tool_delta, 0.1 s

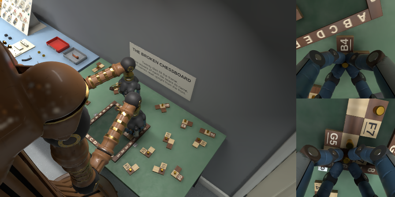R -45 1160 721, 0 100 0, 96 0 28, 20, tips 0 -19 179, 20 0 178, 0 21 178, -19 -1 178. L -78 1129 942, 1 100 0, -96 1 28, 7, tips 0 12 178, 14 0 178, 0 -14 178, -13 0 178. Base. Camera 1202, 2 77 64, 100 -3 0

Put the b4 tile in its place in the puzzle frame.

R496501484500500496506t500497500i503500500m500503500r496500500 L535527498500500461493t500488494i483500490m500517489r516500490 B500500500
